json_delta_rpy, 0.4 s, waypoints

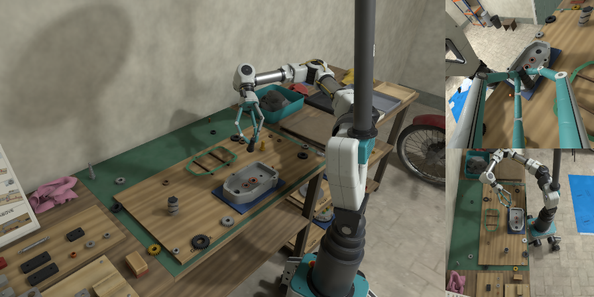R 420 -8 160, -52 61 -60, 75 -1 -66, 10, tips 0 -7 197, 17 12 198, -5 -3 194. Base. Camera -42 1008 872, 42 -71 -56, -85 -53 3

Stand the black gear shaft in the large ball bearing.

{"arm": {"position": {"x": -31.7, "y": 39.9, "z": -0.2}, "rotation": {"roll": 6.8, "pitch": 4.5, "yaw": 17.6}, "grip": 0.23, "thumb": {"thumb_x": 0.0, "thumb_y": 25.0, "thumb_z": -11.0}, "index": {"index_x": -40.0, "index_y": -34.0, "index_z": -27.0}, "middle": {"middle_x": 29.7, "middle_y": -11.6, "middle_z": -16.7}}, "base": {"forward": 0.0, "left": 0.1, "turn_left": 0.0}}
